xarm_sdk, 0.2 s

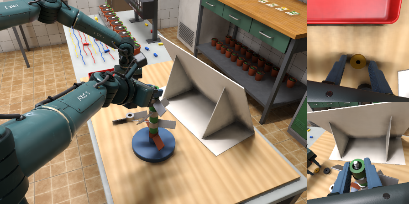R 564 194 249, 59 64 -50, 73 -68 0, 26. L 477 496 30, 0 0 -100, 100 8 0, 44. Camera 525 -356 656, 5 77 -63, 100 -6 0
right.set_servo_cartesian([563.8, 193.5, 249.0, -179.9, -59.9, 47.2])
right.set_gripper_position(198)
left.set_servo_cartesian([477.5, 496.3, 29.7, -179.9, -0.2, 94.5])
left.set_gripper_position(338)

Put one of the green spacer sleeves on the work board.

right.set_servo_cartesian([563.3, 193.6, 260.3, -180.0, -59.9, 47.2])
right.set_gripper_position(3)
left.set_servo_cartesian([475.8, 495.8, 47.8, -180.2, 0.6, 93.5])
